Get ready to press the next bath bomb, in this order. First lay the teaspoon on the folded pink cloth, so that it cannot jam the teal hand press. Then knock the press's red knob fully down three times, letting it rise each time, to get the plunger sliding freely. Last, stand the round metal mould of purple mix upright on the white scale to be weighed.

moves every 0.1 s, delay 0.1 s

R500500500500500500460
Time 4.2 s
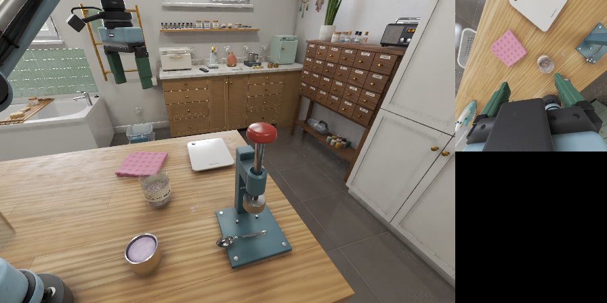C534 R436536385500600500588500452094

R504503497501501500460
R511508493502503499460
R520516485504506497500
R527524477506509496460
R531529471507510495465
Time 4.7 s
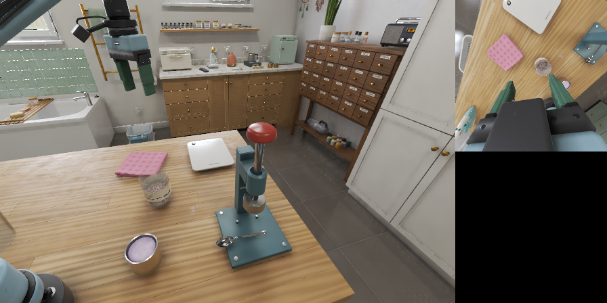C534 R443543379504600506583500445057

R532531468508511494500
R532531466507511494500
R531531465507511494500
R531531465507511493500
R531532464506512493500
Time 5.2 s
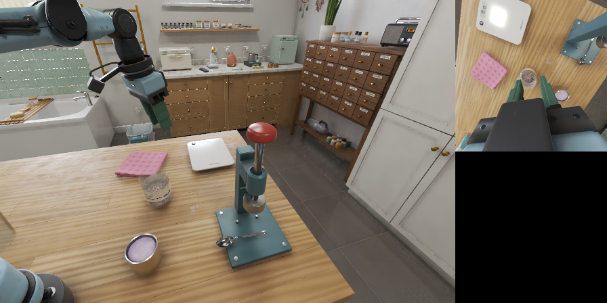C534 R460559361517597518571501429036

R531532464506512493500
R530531464505511492500
R530532463505511492500
R530532464505511492500
R531532464505512492500
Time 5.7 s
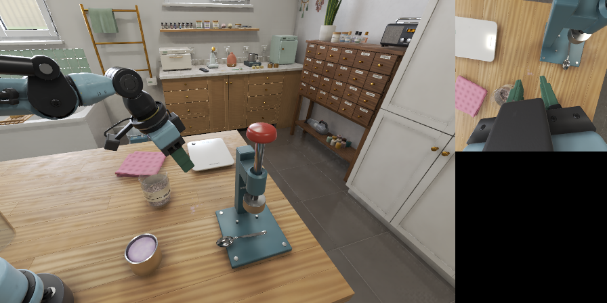C534 R476577342534591523554500416036

R531532465504512491500
R532534466504512491500
R533535468504511491500
R535535472503511491500
R535536478502511491500
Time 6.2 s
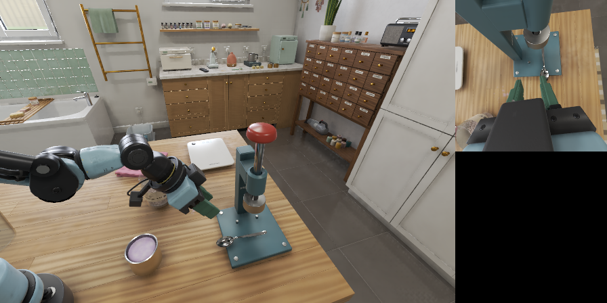C534 R493595325553582521536500407036

R531533487502509493500
R522526496
R513517501
R505508502
R501502501
